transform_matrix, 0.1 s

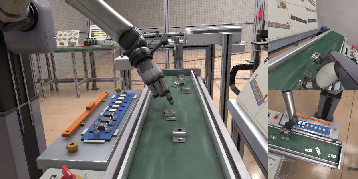R 601 -322 955, 46 8 -88, 16 -99 0, 27, tips 13 12 105, 13 66 105, 6 37 63, -8 34 55. Base. Camera 609 -908 1138, -16 95 -26, 99 15 -5
matrix: 0.874 0.157 0.459 0.601 0.136 -0.988 0.077 -0.322 0.466 -0.005 -0.885 0.955; gripper: 0.027; thumb: 0.013 0.012 0.105; index: 0.013 0.066 0.105; middle: 0.006 0.037 0.063; ring: -0.008 0.034 0.055
base: 0.000 0.000 0.000

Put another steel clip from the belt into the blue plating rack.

matrix: 0.874 0.157 0.459 0.600 0.137 -0.988 0.077 -0.321 0.465 -0.005 -0.885 0.944; gripper: 0.018; thumb: 0.014 0.020 0.104; index: 0.014 0.058 0.104; middle: 0.006 0.037 0.061; ring: -0.008 0.034 0.054
